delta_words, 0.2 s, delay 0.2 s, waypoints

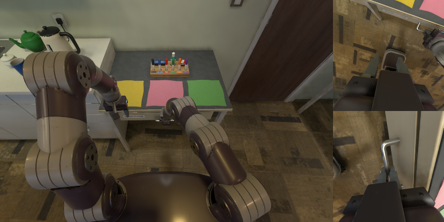R -2 896 555, -1 93 37, -2 -37 93, 12. L -226 627 425, -1 100 7, 100 0 10, 50. Base. Head 0 54. Camera 1613, 0 81 58, 100 0 0

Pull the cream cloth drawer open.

R down 1 near 1 cw 1 close 12 L right 1 up 1 near 1 tipaway 0 B499500500
